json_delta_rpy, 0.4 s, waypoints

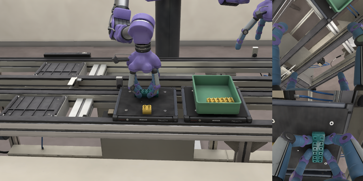R 627 -392 50, 1 2 -100, -39 92 1, 41, tips 0 -30 177, 31 4 177, 3 30 176, -29 -3 177. L 732 87 210, 0 0 -100, -37 -93 0, 195, tips 0 110 179, 110 0 179, 0 -110 179, -110 0 179. Camera 1652 -776 652, -83 28 -48, 34 94 -3

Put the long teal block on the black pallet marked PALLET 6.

{"right": {"position": {"x": -0.2, "y": 0.1, "z": -0.4}, "grip": 0.24, "thumb": {"thumb_x": 0.0, "thumb_y": -4.2, "thumb_z": 0.1}, "index": {"index_x": 4.1, "index_y": 0.2, "index_z": 0.1}, "middle": {"middle_x": 0.0, "middle_y": 4.3, "middle_z": 0.1}, "ring": {"ring_x": -4.1, "ring_y": -0.2, "ring_z": 0.2}}, "left": {"position": {"x": 0.0, "y": -0.1, "z": 0.0}}}
